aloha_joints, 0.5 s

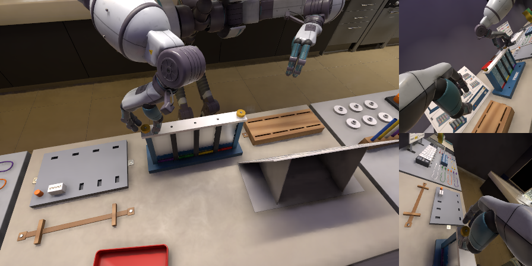R joints -1 142 31 90 114 -109 153, 703 -439 198, -2 -2 -100, -62 -79 3, 41, tips 22 28 153, 30 89 154, 5 89 154. L joints 145 67 -89 125 88 -39 21, 682 124 243, 32 -32 -89, -62 64 -45, 31, tips 21 -32 153, 30 -83 155, 6 -84 155. Torso joints 284. Camera 1136 -459 669, -57 27 -78, 40 91 2
[2.535, 1.172, -1.555, 2.176, 1.531, -0.683, 0.365, 0.26, 0.021, -0.032, 0.153, 0.030, -0.083, 0.155, 0.006, -0.084, 0.155, -0.024, 2.485, 0.540, 1.573, 1.983, -1.899, 2.665, 0.34, 0.022, 0.028, 0.153, 0.030, 0.089, 0.154, 0.005, 0.089, 0.154, 0.284]

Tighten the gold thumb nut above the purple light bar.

[2.535, 1.170, -1.556, 2.176, 1.529, -0.684, 0.367, 0.26, 0.021, -0.032, 0.153, 0.030, -0.083, 0.155, 0.006, -0.083, 0.155, 0.121, 2.321, 0.558, 1.872, 1.571, -1.629, 2.065, 0.34, 0.022, 0.028, 0.153, 0.030, 0.089, 0.154, 0.005, 0.089, 0.155, 0.284]
